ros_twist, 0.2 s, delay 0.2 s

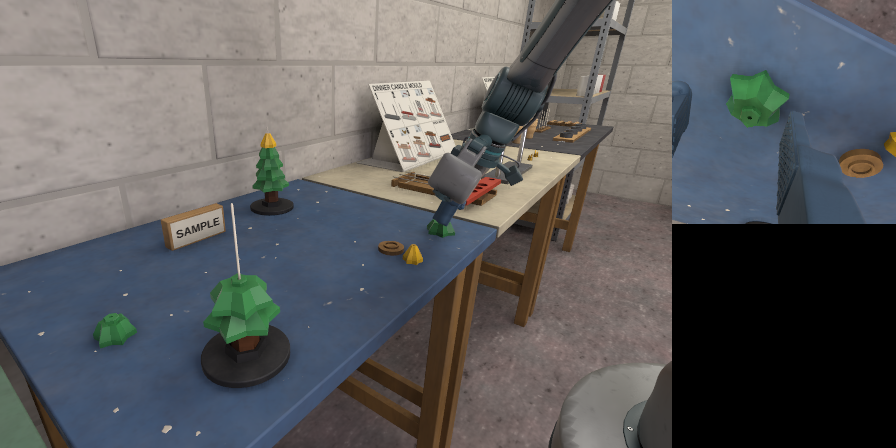R 503 -171 847, 35 11 -93, -34 94 -2, 68. Camera 66 435 1125, 73 -56 -38, -61 -79 1

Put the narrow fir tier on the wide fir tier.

twist: {linear: {x: 0.008, y: -0.003, z: -0.032}, angular: {x: 0.00, y: 0.00, z: 0.00}}
gripper: {position: 0.068}
